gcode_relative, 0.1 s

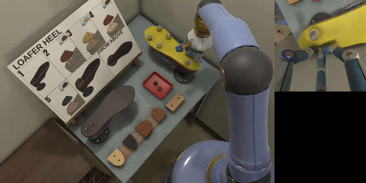R 426 -274 153, 1 2 -100, 68 -73 0, 10, tips 0 -13 146, 12 4 145, -9 8 145. Base. Camera 206 227 1008, 30 -26 -92, -74 -68 -5

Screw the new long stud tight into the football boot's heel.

G91 G1 X0.0 Y0.0 Z0.0 A0.0 B0.0 C0.0 S4.0
M100 (thumb) 0.0 -6.1 2.0
M100 (index) 8.0 1.0 3.0
M100 (middle) -5.0 6.1 3.0
